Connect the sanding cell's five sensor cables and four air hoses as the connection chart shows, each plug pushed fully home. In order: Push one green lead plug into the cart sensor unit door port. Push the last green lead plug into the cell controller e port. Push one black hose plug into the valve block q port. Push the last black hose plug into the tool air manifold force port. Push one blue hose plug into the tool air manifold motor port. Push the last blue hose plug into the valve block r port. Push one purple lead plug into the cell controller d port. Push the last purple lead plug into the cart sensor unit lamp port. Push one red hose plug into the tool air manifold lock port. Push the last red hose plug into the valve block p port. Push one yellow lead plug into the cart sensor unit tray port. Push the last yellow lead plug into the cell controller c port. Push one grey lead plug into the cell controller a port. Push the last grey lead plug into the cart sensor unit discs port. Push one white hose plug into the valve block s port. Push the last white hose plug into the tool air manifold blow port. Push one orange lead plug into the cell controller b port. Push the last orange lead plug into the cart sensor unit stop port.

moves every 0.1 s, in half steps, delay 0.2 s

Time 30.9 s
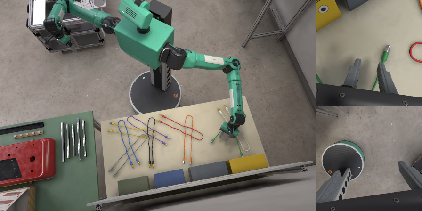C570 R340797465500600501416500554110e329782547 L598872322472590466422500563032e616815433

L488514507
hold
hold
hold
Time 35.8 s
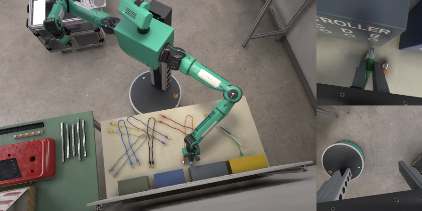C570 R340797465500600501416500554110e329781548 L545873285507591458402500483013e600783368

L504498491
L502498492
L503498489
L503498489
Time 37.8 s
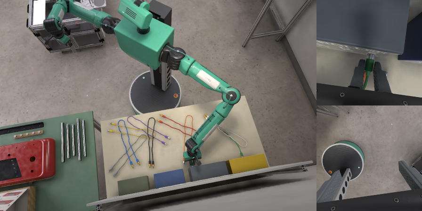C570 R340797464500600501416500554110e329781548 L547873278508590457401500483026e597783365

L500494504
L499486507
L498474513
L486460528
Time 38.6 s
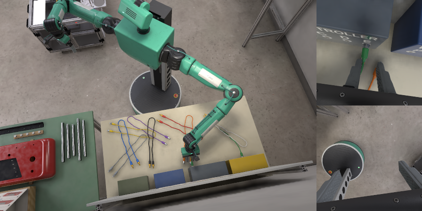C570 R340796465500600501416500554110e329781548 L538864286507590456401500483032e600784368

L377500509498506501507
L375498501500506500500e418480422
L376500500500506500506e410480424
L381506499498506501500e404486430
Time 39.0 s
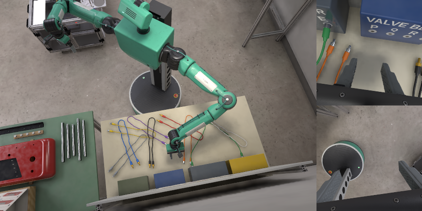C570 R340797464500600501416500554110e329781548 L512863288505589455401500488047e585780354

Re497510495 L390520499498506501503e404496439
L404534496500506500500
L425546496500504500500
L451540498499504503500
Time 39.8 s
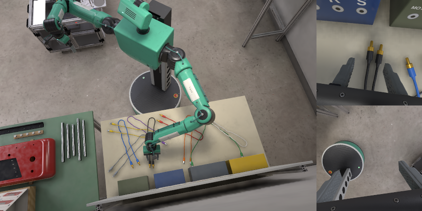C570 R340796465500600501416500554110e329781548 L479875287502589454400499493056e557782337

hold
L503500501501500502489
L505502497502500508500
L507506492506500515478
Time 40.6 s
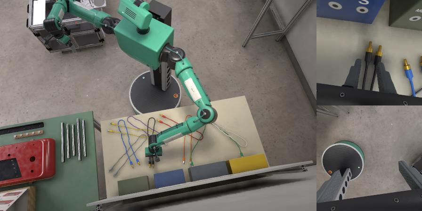C570 R340797465500600501416500554110e329781548 L480877285488591460402484493020e563784339

L507514487507502526500e519508510
L504518486507502521500
L498522488505502513500
L493526488
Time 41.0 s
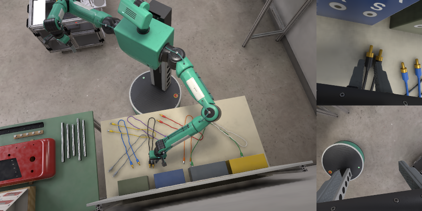C570 R340797465500600501416500554110e329781548 L481881282471590467406466492020e568786342

L494520494
L497508499
hold
hold
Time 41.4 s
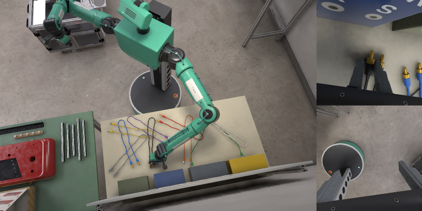C570 R340797465500600501416500554110e329781548 L480885280469589468407464492020e565788341

hold
L500500500500500500493
hold
hold
hold
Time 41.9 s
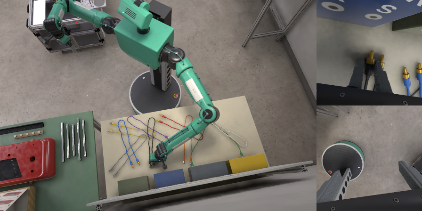C570 R340797465500600501416500554110e329781548 L480885280469589468407465492015e565788340

L501500502
L505500502500500496497
L511500503502500487500
L513500502502500483500
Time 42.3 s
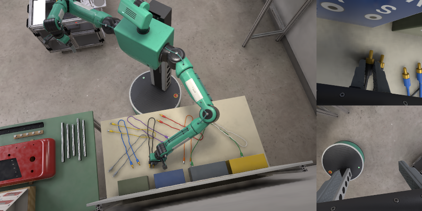C570 R340797465500600501416500554110e329781548 L480885280470590468406466492015e565788340

L513498502500500484509
L510498501500500488500
hold
L500502504499500487500
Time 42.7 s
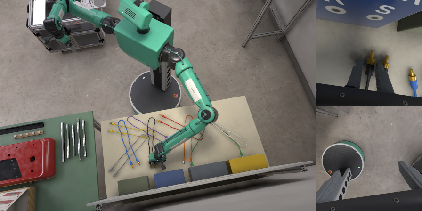C570 R340797465500600501416500554110e329781548 L483885280480593469403476492024e562787339

L499506507502500474500
L497504506502500471500
L498504505502500474500
L503502505502500483500
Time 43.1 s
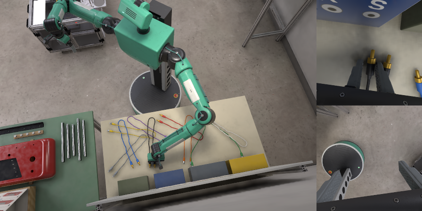C570 R340797465500600501416500554110e329781548 L482886281494595469401491492024e556786336

L502502504502500492500
hold
hold
hold
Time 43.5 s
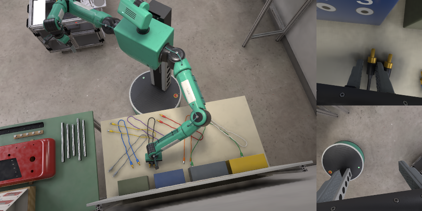C570 R340796465500600501416500554110e329781548 L482886281503596471400500492024e552786335

L501500502500500500476
hold
hold
hold
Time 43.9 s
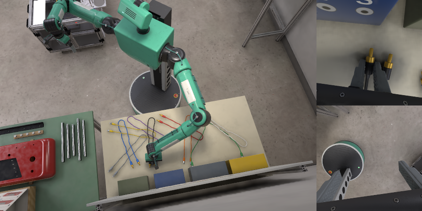C570 R340797465500600501416500554110e329781548 L482886281503596471400501492015e551786335

L501494502
L501482502e503488501
L508464502498498501500e511480503
L518446508e526474511
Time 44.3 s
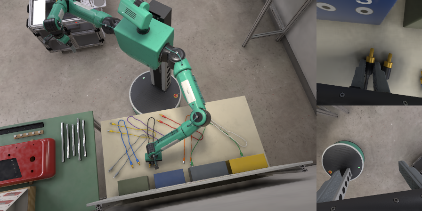C570 R340797465500600501416500554110e329781548 L482885281503596471400500492015e552785335

L538436515500496500500
L561440524502492499500
L575450525502492499500
L579456523500492500500
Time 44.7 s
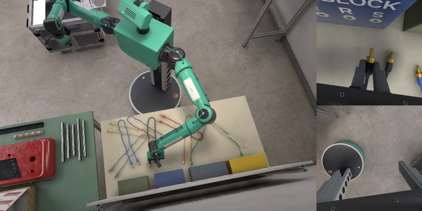C570 R340797465500600501416500554110e329780548 L490873284504595470401500488015e563779339

L573472508500494500500
L558498484500496500500
L538518470500496500500e504502503
L523528467e485504490
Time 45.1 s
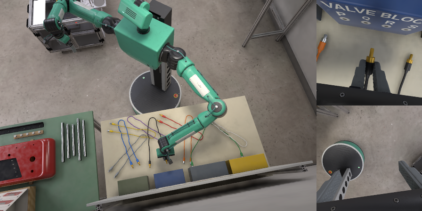C570 R340796465500600501416500554110e329781548 L505867285505595471401500484015e576779346

L512526475e483502489
L507518487500500500500e485506490
L502508495
L502502499
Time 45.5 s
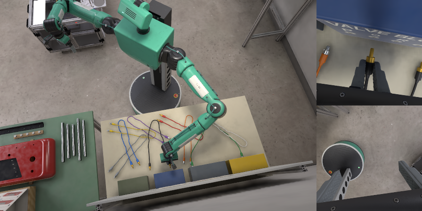C570 R340797464500600501416500554110e329781548 L508873279505596471401500483015e573780345

hold
hold
hold
hold
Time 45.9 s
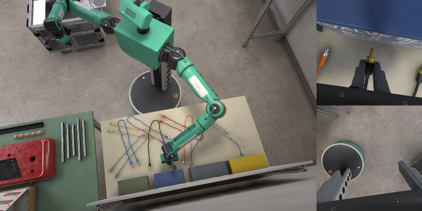C570 R340797465500600501416500554110e329780548 L509873279505596471401500483015e573780345

L500498500
L502496495501500502500
L502496492
L502498492503500501500
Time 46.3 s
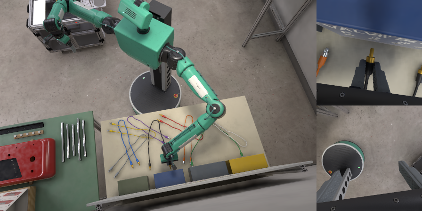C570 R340797465500600501416500554110e329780548 L509873278505596471401500483015e573780345

L501498490
L503498489
L504498491
L504498491
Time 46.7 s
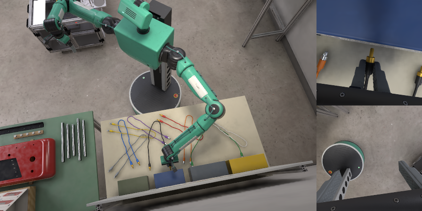C570 R340797465500600501416500554110e329780548 L509873276505596473401500483015e572780344

L504498491
L504498491
L501498490
L502498487
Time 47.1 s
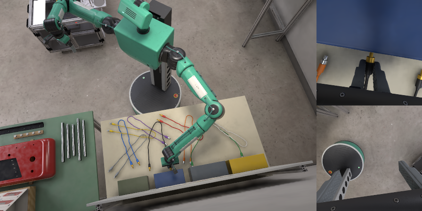C570 R340797465500600501416500554110e329780548 L510873274505596473401500483015e571780343

L503498485
L504498486
L503498485
L504498482
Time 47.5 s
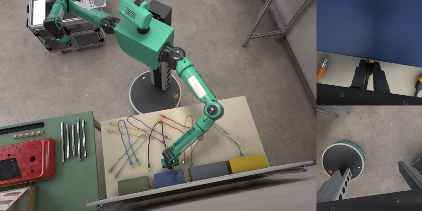C570 R340797465500600500416500554110e329781548 L510873272505596474401500483015e570781343

L504498477
L505498477
hold
hold
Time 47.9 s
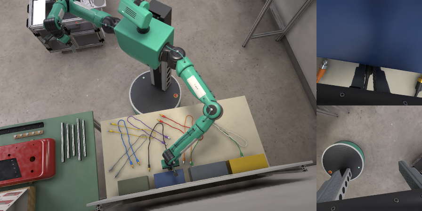C570 R340797465500600500416500554110e329781548 L510873271505597474401501483015e569781342

hold
L502498492
L502498499494500501511
L500498500
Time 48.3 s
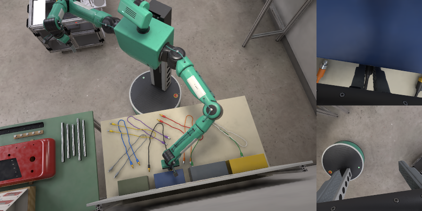C570 R340797465500600500416500554110e329781548 L510873271505596474401500483015e569781342

hold
hold
L500494504
L499486507
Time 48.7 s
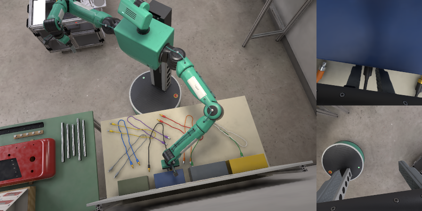C570 R340796465500600501416500554110e329780548 L510873271505596472401500483026e570781343

L497476511
L484462520
L465454528497502499503e497482499
L434468530492506498500e471480484
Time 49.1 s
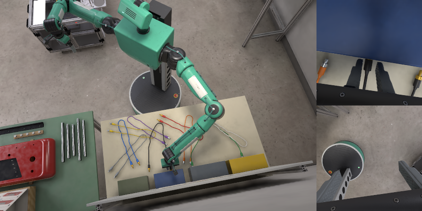C570 R340796465500600501416500554110e329780548 L508868273504596472401499483026e572779344

L404490528487510498500
L393504525485512497500
L396510523484512500503
L409526518484510500500e434508472
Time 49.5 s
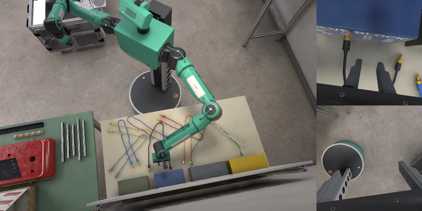C570 R340797465500600501416500554110e329781548 L489865279504593463401500489029e563777339

L429538512487508501500e433514473
Re498502496 L454538507e449516482
L476528502496502502500
L493516499
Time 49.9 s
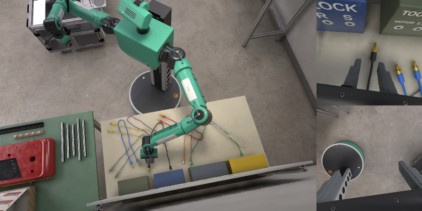C570 R340797465500600501416500554110e330780549 L473872282502589455400499495032e550779334

hold
hold
hold
L505522488504498498493
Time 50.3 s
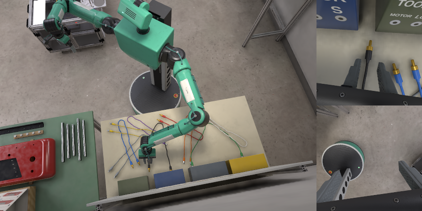C570 R340797465500600501416500554110e329781548 L472874281501589454400499496032e548781334

L504546475508498498500
L503552473
L503544480
L503524489
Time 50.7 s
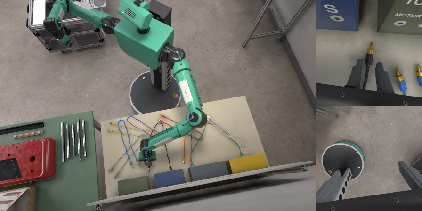C570 R340797465500600501416500554110e329781548 L472882277502590457400500495025e544785333

L503508496
hold
hold
L501500502500498500475
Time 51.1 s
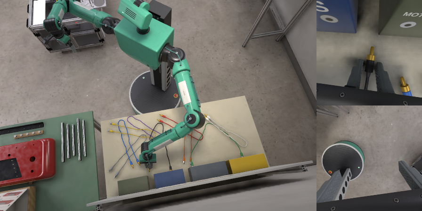C570 R340796465500600501416500554110e329781548 L472886275502590457400500495025e543787333

Le489496497
hold
hold
L501498502
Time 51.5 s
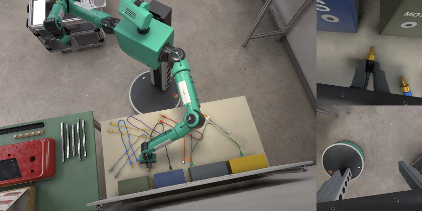C570 R340797465500600501416500554110e329781548 L473886275503590457400500494014e542786332

L501488502
L500472500
L496446500
L488428502500498500500
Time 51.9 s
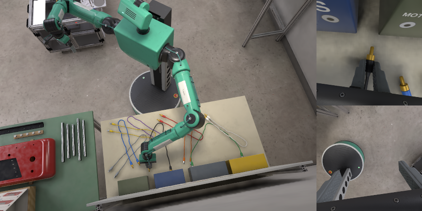C570 R340797465500600501416500554110e329781548 L472883275503590457400500494014e543785333

L470420503500496500500e485464497
L452422504502494499500e464466493
L430438502502494499500e441478489
L417460502500494500500e423486488
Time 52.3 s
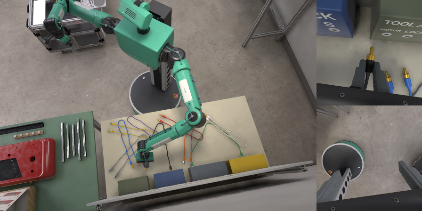C570 R340796465500600501416500554110e329780548 L465867276504590457400500491014e541778332

L406480504500494500500
L403494503500494500500
L406504499498494501500
L417512491498494501500
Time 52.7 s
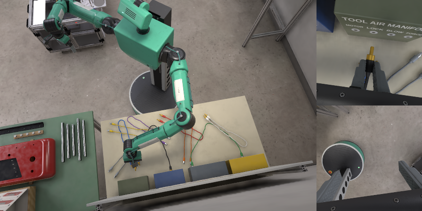C570 R340797465500600501416500554110e329781548 L445862276506591458401501487014e523777330

L435520477e416528505
L456530465501498502500e427532508
L477534462
L496534468498500501500
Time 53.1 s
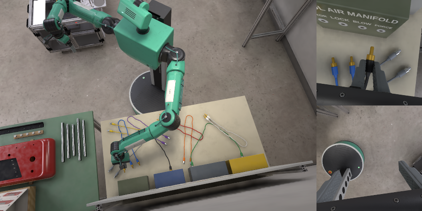C570 R340797465500600501416500554110e330780549 L430867271508591459401501483014e505783331

L504526477
L505514488
L504506495
hold
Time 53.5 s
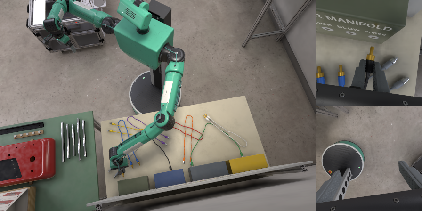C570 R340797465500600501416500554110e330780549 L429873266507591458401500483014e500788332

hold
hold
hold
hold
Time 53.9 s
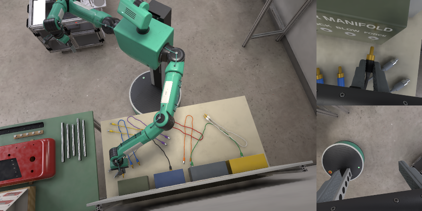C570 R340797465500600501416500554110e330780549 L429873266507590458401500483014e500789332

L504496503
hold
hold
hold
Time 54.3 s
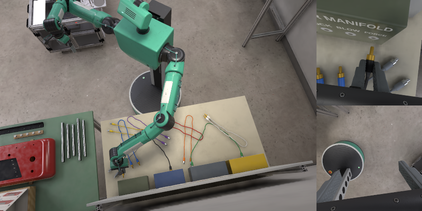C570 R340797465500600501416500554110e330780549 L429873266507590458401500483014e500788332

hold
hold
hold
hold
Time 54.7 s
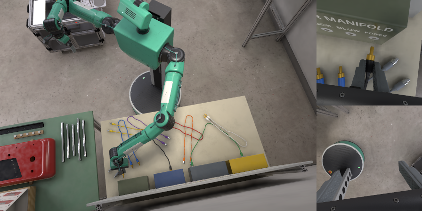C570 R340797465500600501416500554110e330780549 L429873266507590458401500483014e500788332

hold
hold
hold
hold
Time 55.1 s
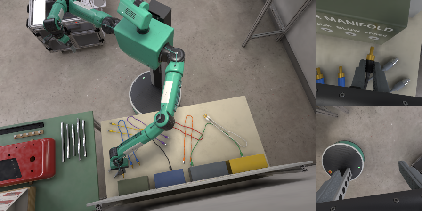C570 R340797465500600501416500554110e330780549 L429873266507590458401500483014e500788332

hold
hold
hold
hold
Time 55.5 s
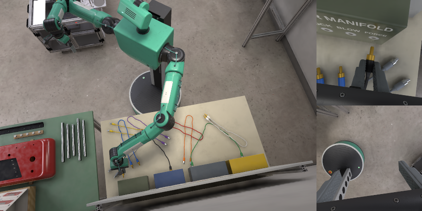C570 R340797465500600501416500554110e330780549 L429873266507590458401500483014e500788332

hold
hold
hold
hold
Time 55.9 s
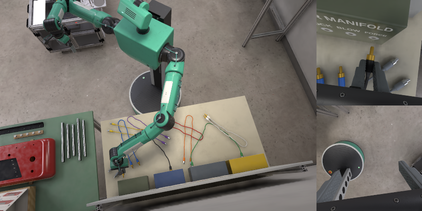C570 R340797465500600501416500554110e330780549 L429873266507590458401500483014e500788332

hold
hold
hold
hold
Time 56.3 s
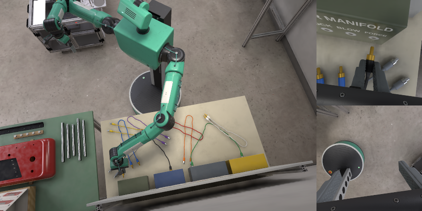C570 R340797465500600501416500554110e330780549 L429873266507590458401500483014e500788332

hold
hold
hold
hold
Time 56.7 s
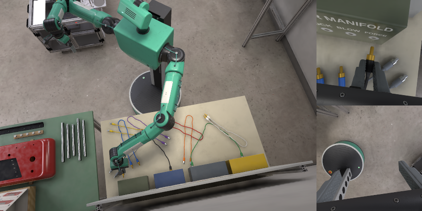C570 R340797465500600501416500554110e330780549 L429873266507590458401500483014e500788332

L504498500
L504498495
L504498491500498500500
L503498489
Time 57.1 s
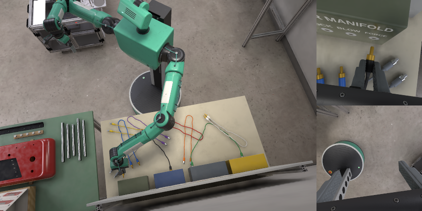C570 R340797465500600501416500554110e330780549 L429873265507590458401500483014e500788332

L503498489
L504498491498500501500
L506498490
L508498489
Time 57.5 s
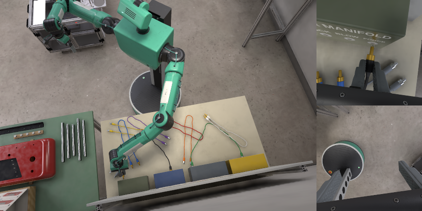C570 R340797465500600501416500554110e330780549 L429873263508590458402500483014e499789333

L506500490
L504500491
L506498490
L507498487
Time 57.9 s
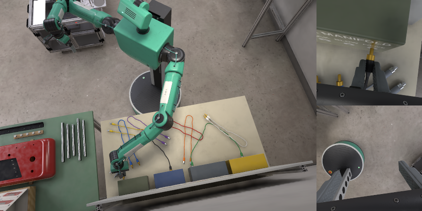C570 R340797465500600501416500554110e330780549 L430873261508590458402500482014e498790333

L506498485
L506498483
L506498485
L507498480
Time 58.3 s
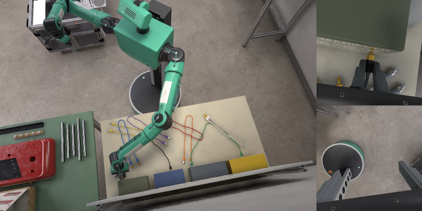C570 R340797465500600500416500554110e329780548 L430873259508591458402500482014e497791333

L508498477
L508498477
hold
L507498484
